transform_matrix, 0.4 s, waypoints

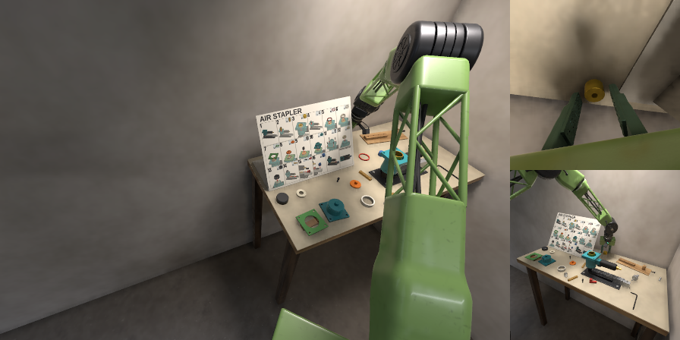R 1011 193 16, 7 25 -97, -96 27 0, 47. Base. Head 23 45. Camera 15 227 692, 65 28 -71, 40 -92 0
matrix: -0.261 -0.963 0.071 1.011 -0.930 0.271 0.248 0.193 -0.258 -0.001 -0.966 0.016; gripper: 0.047
base: 0.000 0.000 0.000
head: 0.407 0.784

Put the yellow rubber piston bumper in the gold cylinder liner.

matrix: -0.261 -0.963 0.071 1.011 -0.930 0.271 0.248 0.193 -0.258 -0.002 -0.966 0.016; gripper: 0.007
